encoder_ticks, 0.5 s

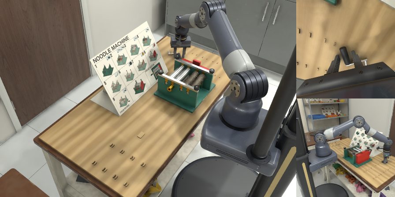R joints 43 74 46 0 60 -165, 517 -418 775, 0 0 -100, 85 53 0, 38. Torso joints 505. Base. Camera -15 927 1791, 35 -64 -69, -87 -49 1
2532,2887,2570,2051,2733,174,38,505,0,0,2048

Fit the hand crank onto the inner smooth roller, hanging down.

2533,2887,2567,2050,2737,173,0,505,0,0,2048
